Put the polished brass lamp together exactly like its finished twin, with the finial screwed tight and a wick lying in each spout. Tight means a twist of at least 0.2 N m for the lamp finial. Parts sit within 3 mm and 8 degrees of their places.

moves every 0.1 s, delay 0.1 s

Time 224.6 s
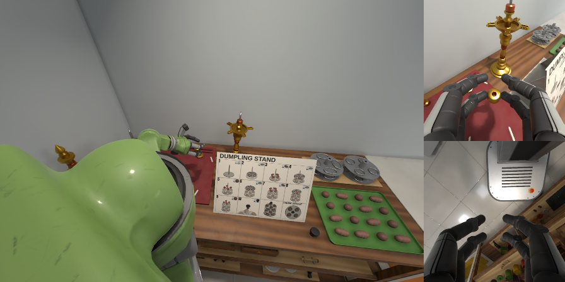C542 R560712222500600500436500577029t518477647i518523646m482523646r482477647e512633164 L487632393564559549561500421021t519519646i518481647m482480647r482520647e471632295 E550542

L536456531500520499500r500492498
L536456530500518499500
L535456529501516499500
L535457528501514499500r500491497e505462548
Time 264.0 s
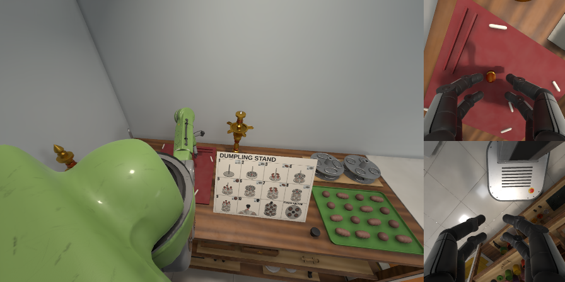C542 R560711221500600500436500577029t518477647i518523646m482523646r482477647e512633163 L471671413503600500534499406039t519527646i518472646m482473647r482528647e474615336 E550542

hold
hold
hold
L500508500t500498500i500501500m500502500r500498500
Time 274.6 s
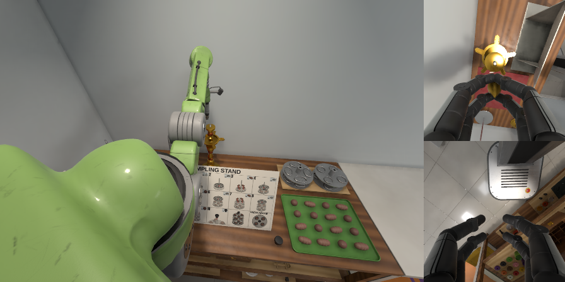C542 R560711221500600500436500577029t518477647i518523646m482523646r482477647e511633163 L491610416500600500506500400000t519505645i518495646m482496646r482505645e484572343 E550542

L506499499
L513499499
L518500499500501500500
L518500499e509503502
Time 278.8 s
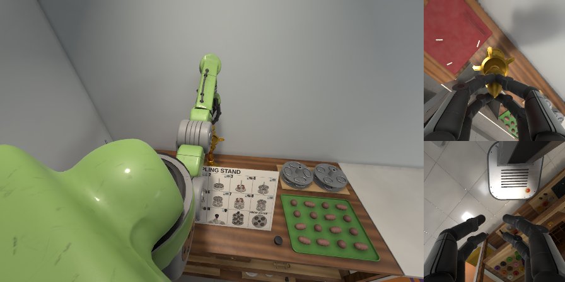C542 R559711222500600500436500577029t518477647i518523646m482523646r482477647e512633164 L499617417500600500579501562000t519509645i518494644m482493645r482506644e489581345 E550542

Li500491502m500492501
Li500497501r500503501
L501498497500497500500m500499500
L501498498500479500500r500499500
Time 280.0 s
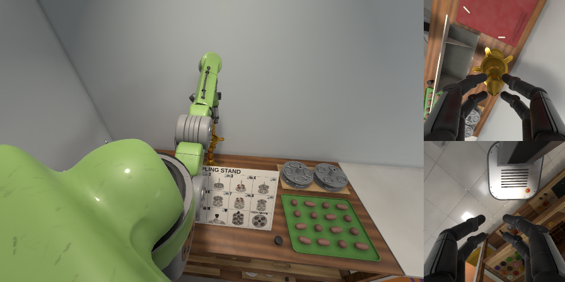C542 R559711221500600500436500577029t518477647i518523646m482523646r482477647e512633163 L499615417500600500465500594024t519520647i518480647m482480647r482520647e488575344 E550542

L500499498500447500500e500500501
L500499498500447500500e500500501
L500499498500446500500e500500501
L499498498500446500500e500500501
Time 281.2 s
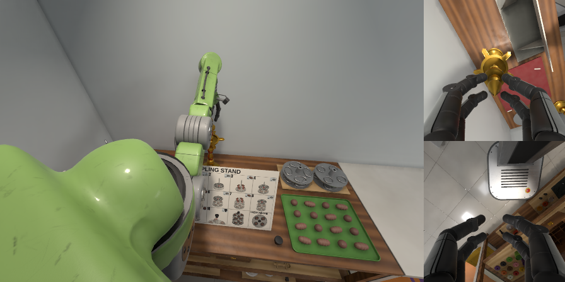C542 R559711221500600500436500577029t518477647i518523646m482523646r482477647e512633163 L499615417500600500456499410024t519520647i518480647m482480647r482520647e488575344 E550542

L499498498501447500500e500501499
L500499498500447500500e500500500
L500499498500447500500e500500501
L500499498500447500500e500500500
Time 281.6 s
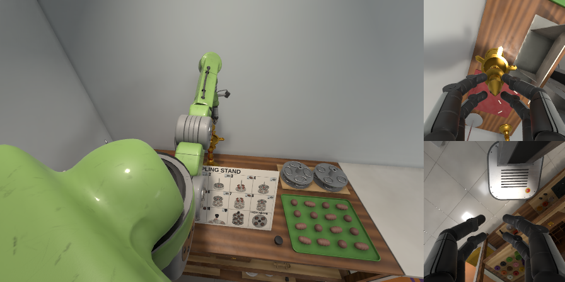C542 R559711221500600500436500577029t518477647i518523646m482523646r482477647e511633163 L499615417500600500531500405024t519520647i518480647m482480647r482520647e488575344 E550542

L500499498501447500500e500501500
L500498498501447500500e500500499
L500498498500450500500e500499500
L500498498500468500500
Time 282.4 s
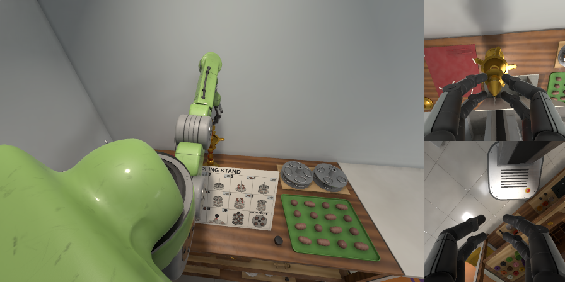C542 R559711221500600500436500577029t518477647i518523646m482523646r482477647e512633163 L499615417500600500598500481024t519520647i518480647m482480647r482520647e488575344 E550542

hold
Lt500497500i500504500m500503500r500497500
Lt500495500i500506500m500505500r500494500
Lt500495500i500506500m500505500
Lt500495500i500507499m500505500r500494500
Lt500495500i500507500m500505500r500494500
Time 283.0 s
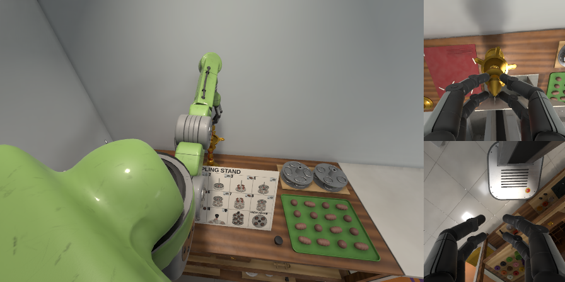C542 R559711221500600500436500577029t518477647i518523646m482523646r482477647e512633163 L499615417500600500598500480015t519516647i518484647m482484647r482515647e488575344 E550542

Lt500495500i500506500m500505500r500494500
Lt500495500i500506500m500505500r500494500
Lt500495500i500506500m500505500r500494500
L499499498500504500500t500495500m500505500r500499499
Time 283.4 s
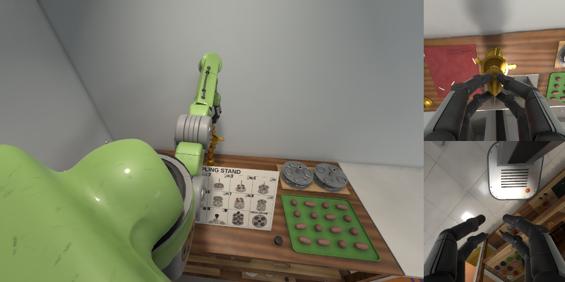C542 R559711221500600500436500577029t518477647i518523646m482523646r482477647e511633163 L499615417500600500598500480002t519510647i518492647m482489647r482510647e488575344 E550542

L499499499500522500500t500496500m500506500
L500500499500541500500t500488494i500519490m500516492r500481490
L500499498500551500500t500479488i500532480m500529482r500466481
L500499498500553500500t499471480i500543467m500538470r500456469
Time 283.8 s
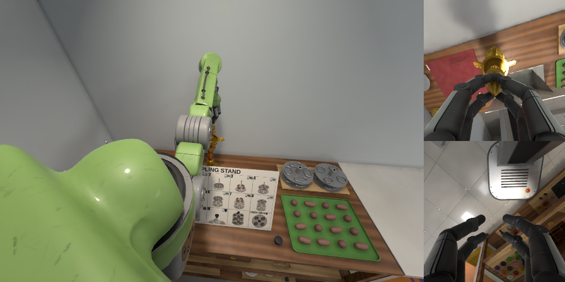C542 R559711222500600500436500577029t518477647i518523646m482523646r482477647e512633163 L499615417500600500588500452000t519505647i518494648m482495646r482508646e488576344 E550542

L500499499500553500500i500543466m500538470r500458469e500504501
L500499498500553500500
L500499498500553500500i500542467e500501501
L500499498500553500500e500499500
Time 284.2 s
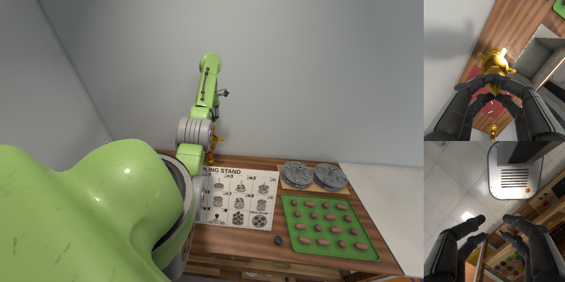C542 R559711221500600500436500577029t518477647i518523646m482523646r482477647e511633163 L499615417500600500530500405000t519503646i518494647m482495646r482505646e489579345 E550542

L499499498500553500500e499499500
L499499498500553500500e499500501
L499499498500554500500e499500501
L499499498500553500500e499499501
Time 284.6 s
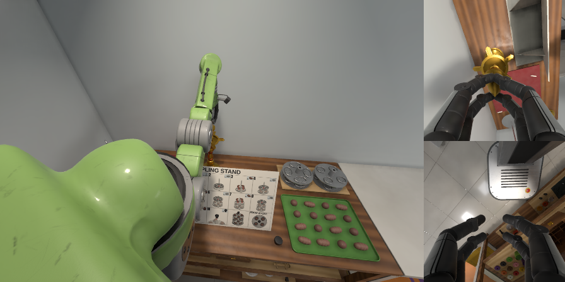C542 R559711221500600500436500577029t518477647i518523646m482523646r482477647e511633163 L499616417500600500455500411000t519503645i518494647m482495646r482504646e488579345 E550542

Re500501500 L499499498500553500500e500498499
L499499499500553500500
L499499499500553500500e500500501
L499499499500553500500
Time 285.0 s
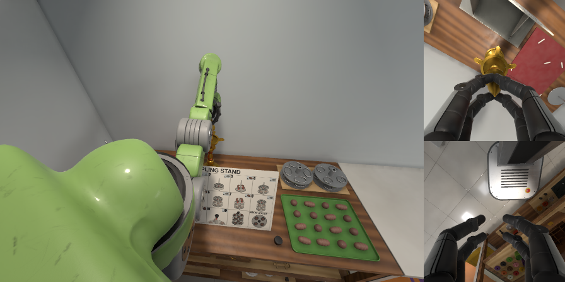C542 R559711221500600500436500577029t518477647i518523646m482523646r482477647e511633163 L499616417500600500405500468000t519503645i518494647m482495646r482504646e488579345 E550542

Re500500501 L499499499500553500500e500499500
L499499499500554500500e500499500
L499499499500553500500e500499500
L499499499500553500500e500501501
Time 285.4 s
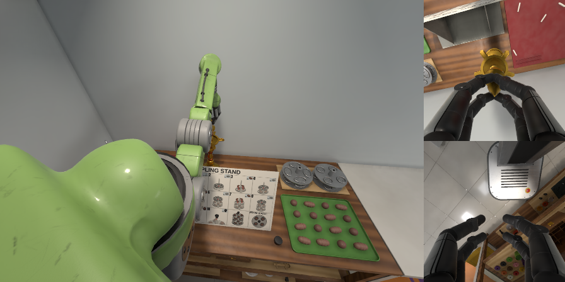C542 R559712222500600500436500577029t518477647i518523646m482523646r482477647e511633164 L499616417500600500410500543000t519503645i518494647m482495646r482504646e488579345 E550542

L499499499501553500500e500500500
L499499499501554500500e500499499
L499499499500553500500
Re500501500 L499499499500553500500e500500501
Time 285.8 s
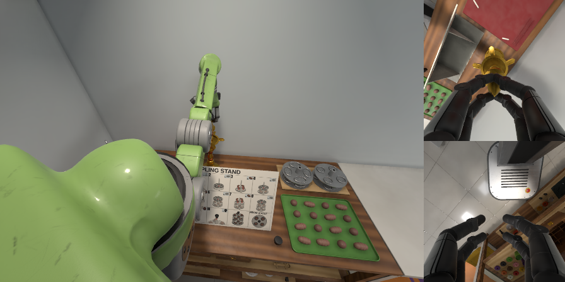C542 R559712222500600500436500577029t518477647i518523646m482523646r482477647e511633164 L499616417500600500466500594000t519503645i518494647m482495646r482504646e488579345 E550542

L499499499500553500500e500500501
L499499499501553500500e500500501
L500499499501554500500e500501501
L499499499500550500500
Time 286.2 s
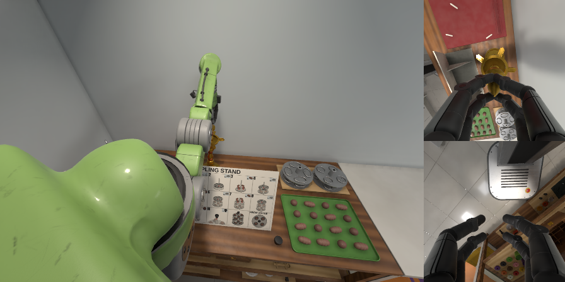C542 R559711222500600500436500577029t518477647i518523646m482523646r482477647e511633164 L499616417500600500541500591000t519503645i518494647m482495646r482504646e488579345 E550542

L500499499500532500500
hold
hold
hold
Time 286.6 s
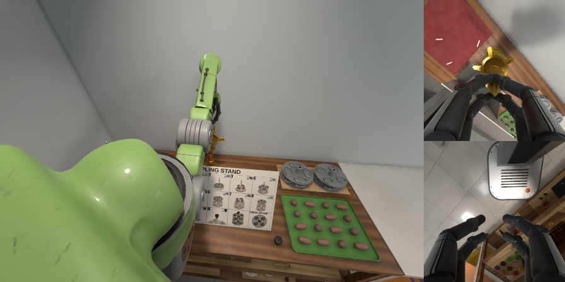C542 R559711222500600500436500577029t518477647i518523646m482523646r482477647e511633163 L499616417500600500579500562000t519503645i518494647m482495646r482504646e488580345 E550542

Lt500476484i500538471m500534474r500463473
Lt500491493i500520486m500517488r500482488
Lt500510500i500495498m500494499r500506499
Lt499516501i500486500m500485501r500516501
R500500499
Li500488502r500513502
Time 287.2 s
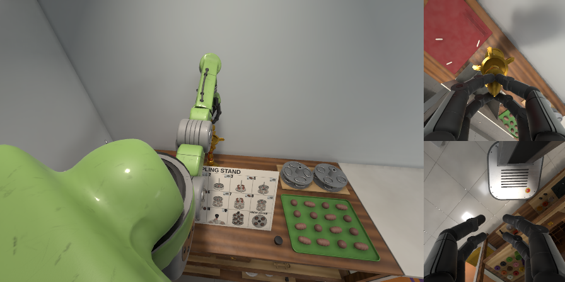C542 R559711221500600500436500577029t518477647i518523646m482523646r482477647e512633163 L499616417500600500578500562004t519511645i518491645m482490645r482509645e489580345 E550542

Lr500505501
Li500498500r500501500
L500499498500489500500
L500499498500468500500
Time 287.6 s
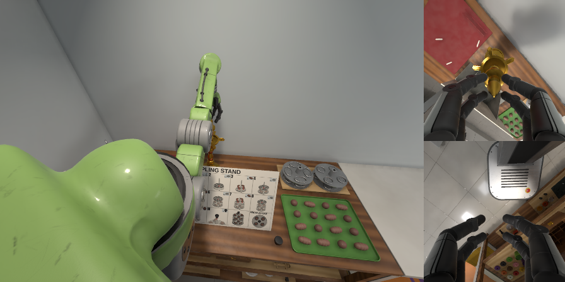C542 R560711221500600500436500577029t518477647i518523646m482523646r482477647e511633163 L499616417500600500578500562024t518520646i518480647m482480646r482520647e489580345 E550542

L499499499500453500500
L499499499501448500500
L499498498501447500500e500496498
L500498498500447500500e500499500
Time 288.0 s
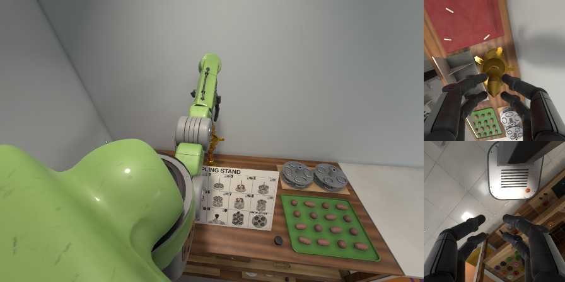C542 R560711221500600500436500577029t518477647i518523646m482523646r482477647e511633163 L499616417500600500531500595024t518520646i518480647m482480646r482520647e488576344 E550542

L500499498500447500500e500500501
L500499498500446500500e500500500
L500499498500446500500e500500500
L500499498500447500500e500500501
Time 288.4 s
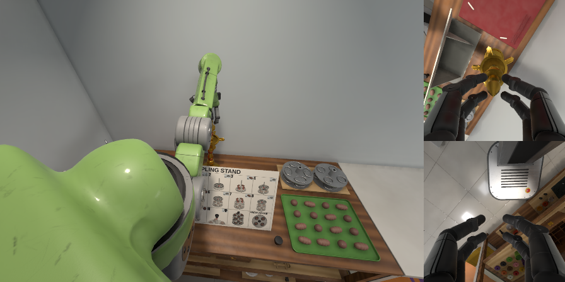C542 R560711221500600500436500577029t518477647i518523646m482523646r482477647e512633163 L499616417500600500455500589024t518520646i518480647m482480646r482520647e488576344 E550542

L500499498500447500500e500500500
L500499498500447500500e500500500
L500498498500447499500e500500501
L500499498500447499500e500500500
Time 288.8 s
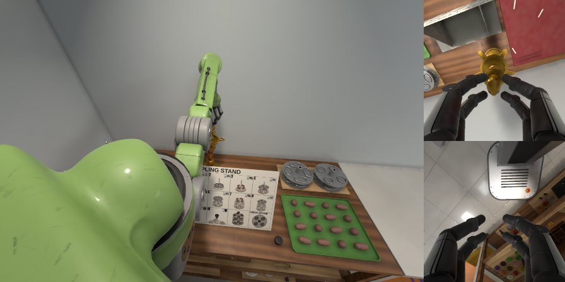C542 R560711221500600500436500577029t518477647i518523646m482523646r482477647e511633163 L499616417500600500405500533024t518520646i518480647m482480646r482520647e488576344 E550542

L499499499500446500500e500500500
L499499498500446500500e500500500
L500498498500447500500e500501500
L500498498500447500500e500500500
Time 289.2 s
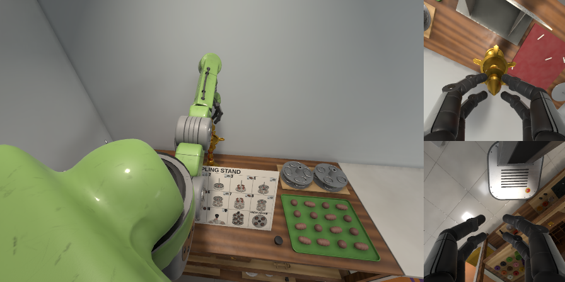C542 R560711221500600500436500577029t518477647i518523646m482523646r482477647e512633163 L499616417500600500410500457024t518520646i518480647m482480646r482520647e488576344 E550542

L500499498500447500500e500500500
L500499498500447500500e500500501
L500499498500447500500e500500500
L500498499501447500500e500499500
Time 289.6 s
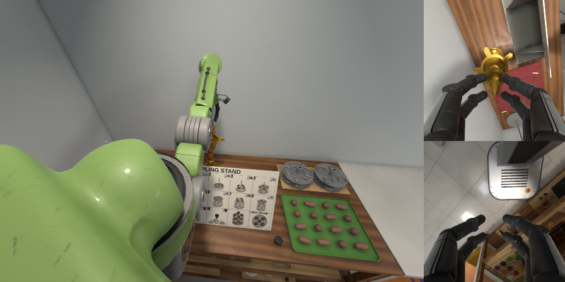C542 R560711221500600500436500577029t518477647i518523646m482523646r482477647e511633163 L499616417500600500465500406024t518520646i518480647m482480646r482520647e488576344 E550542

L500498499501446500500e500500499
L500499498500447500500e500501500
L500499498500447500500e500501501
L500498498500447500500e500500500
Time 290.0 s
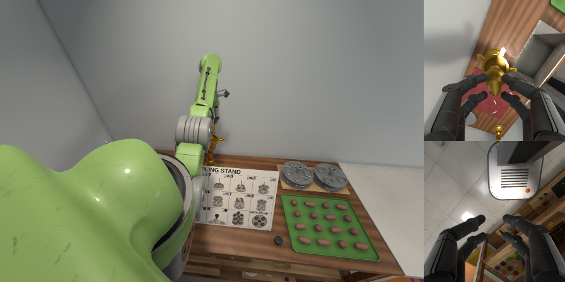C542 R560711221500600500436500577029t518477647i518523646m482523646r482477647e511633163 L499616417500600500541500409024t518520646i518480647m482480646r482520647e488576344 E550542

L500498498501446500500e499500500
L500499498501446500500e499500500
L500499498500458500500
L499499498500479500500
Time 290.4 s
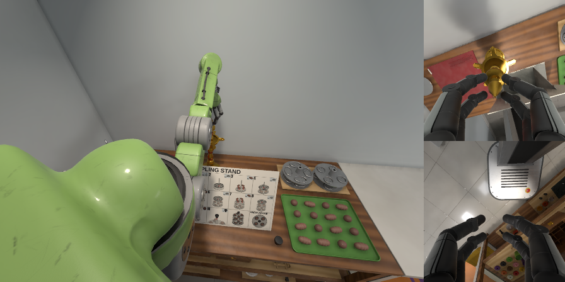C542 R560711221500600500436500577029t518477647i518523646m482523646r482477647e511633163 L499616417500600500593500464024t518520646i518480647m482480646r482520647e488576344 E550542

hold
L500499498
hold
hold
Lt500498500i500503500m500502500r500497500
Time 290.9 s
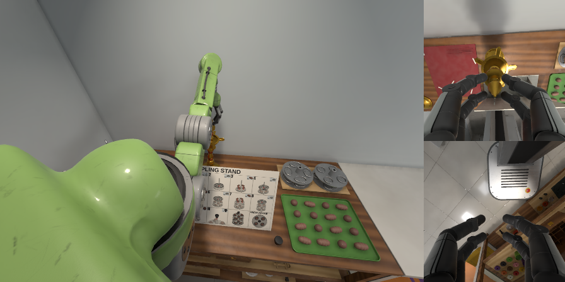C542 R560711221500600500436500577029t518477647i518523646m482523646r482477647e512633163 L499616417500600500598500482024t518520646i518480647m482480646r482520647e488575344 E550542

Lt500496500i500505500m500505500r500495500
Li500505500r500495500
Lt500496500i500506500m500505500r500495500
Lt500496500i500506500m500505500r500495500
Lt500496500i500506500m500505500r500495500
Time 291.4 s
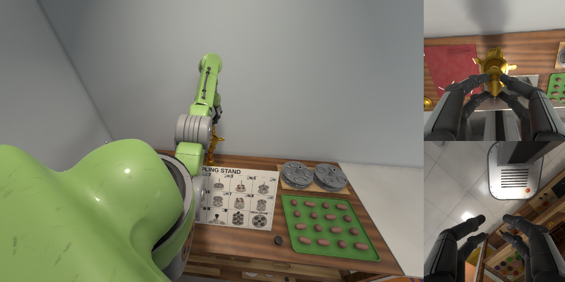C542 R560711221500600500436500577029t518477647i518523646m482523646r482477647e512633163 L499616417500600500598500481014t518515646i518485647m482485647r482515647e488575344 E550542

Lt500496501i500506500m500505500r500495500
Lt500496501i500506500m500505500r500494500
Lt500495500i500506500m500505500r500499500
Lt500494500m500505500
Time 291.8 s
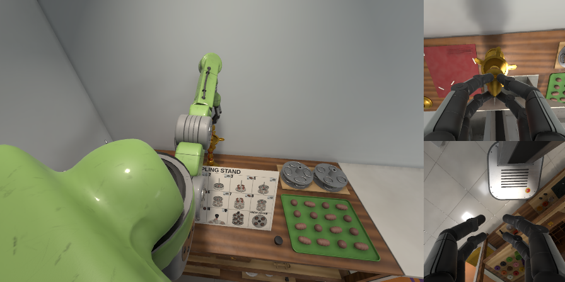C542 R560711221500600500436500577029t518477647i518523646m482523646r482477647e511633163 L499616417500600500598500481002t518510647i518492647m482490647r482510647e488575344 E550542

L499499499500504500500t500494497i500509496m500508496r500490496
L500499499500522500500t500483491i500524486m500524487r500473486
L500499498500541500500t500477486i500533478m500532479r500465479
L500499498500551499500t500477486i500533478m500531480r500466479
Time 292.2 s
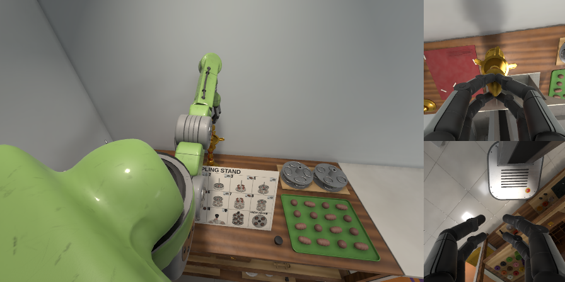C542 R560711222500600500436500577029t518477647i518523646m482523646r482477647e512633163 L499616417500600500595500469000t518506646i518495647m482495645r482507646e488576344 E550542

L500499499500553499500t500475484i500536474m500533477r500464475
L500499499501553500500t500473482i500539470m500536473r500461471
Re500501500 L500499498501553500500t500472481i500540468m500537471r500460469e500502500
L500499498500553500500r500460470
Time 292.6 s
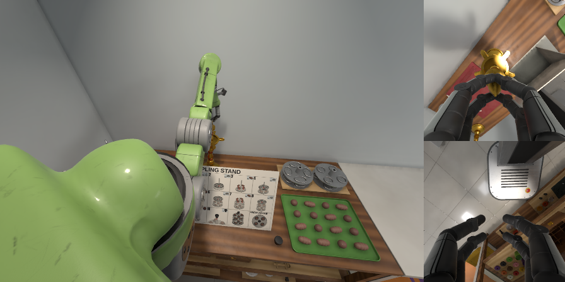C542 R560711221500600500436500577029t518477647i518523646m482523646r482477647e512633163 L499616417500600500548500413000t519505646i518496646m482496645r482506646e488579345 E550542

L500499499500553500500m500537472e500499501
L499499498500553500500e500499501
L499499498500553500500e500499500
L499499498500554500500e500500501
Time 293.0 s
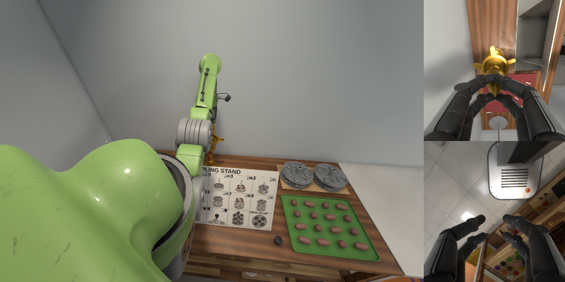C542 R560711222500600500436500577029t518477647i518523646m482523646r482477647e511633163 L499616417500600500474500403000t519505645i518496646m482496645r482506646e488579345 E550542

L499499498500553500500e500500501
L499499498500553500500e500499500
L499499499500553500500
Re500501500 L499499499500554500500e500499500
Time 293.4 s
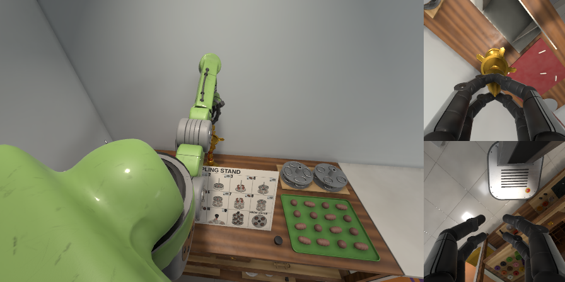C542 R559711221500600500436500577029t518477647i518523646m482523646r482477647e511633163 L499616417500600500414500449000t519505645i518496646m482496645r482506646e488579345 E550542

L499499499501553500500e500499500
L499499499501553500500e500500500
L499499499500553500500e500500500
L499499499500554501500e500499501
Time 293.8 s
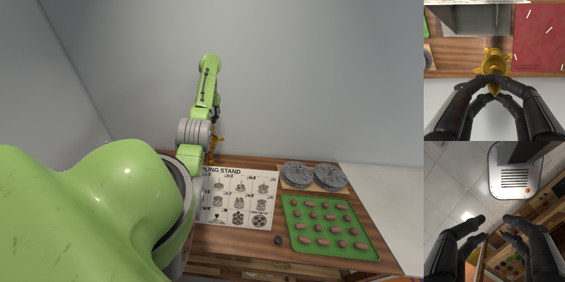C542 R559711222500600500436500577029t518477647i518523646m482523646r482477647e511633164 L499616417500600500403500523000t519505645i518496646m482496645r482506646e488579345 E550542

L499499499500554500500
L499499499500553500500e500501501
L499499500501553500500e500499500
L499499500501553500500
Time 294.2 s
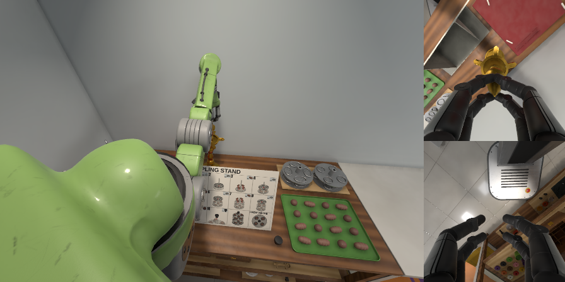C542 R559711222500600500436500577029t518477647i518523646m482523646r482477647e511633164 L499616417500600499447501585000t519505645i518495646m482496645r482505646e488579345 E550542

Re500501500 L499499499501553500500e500500500
L499499500500553500500e500498500
L499499500500554500500e500499501
L499499500500554500500e500501501
